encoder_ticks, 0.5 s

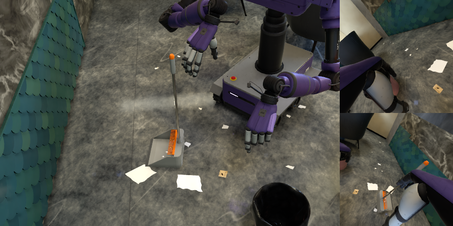R joints 68 19 -59 128 25 -117 71, 659 -66 652, 0 0 -100, 100 0 0, 168, tips 26 -18 216, 37 182 218, 7 183 219, -22 184 213, -49 181 180. L joints 27 20 -14 111 5 -84 31, 778 376 406, -2 0 -100, -98 -22 1, 81, tips 27 -8 218, 26 -154 220, 11 -76 129, -17 -71 115, -38 -69 104. Torso joints 169. Camera 2017 1059 1975, -49 -53 -69, -68 73 -8
2819,2268,1371,3506,2334,721,2852,168,26,-18,216,37,182,218,7,183,219,-22,184,213,-49,181,180,2353,2276,1886,3311,2100,1089,2400,81,27,-8,218,26,-154,220,11,-76,129,-17,-71,115,-38,-69,104,169

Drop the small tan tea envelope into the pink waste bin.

2818,2269,1372,3506,2335,723,2852,168,26,-18,216,37,182,218,7,183,219,-22,184,213,-49,181,180,2356,2189,1804,3191,1952,1161,2518,56,27,-26,218,27,-139,220,11,-76,129,-17,-71,116,-36,-68,105,170
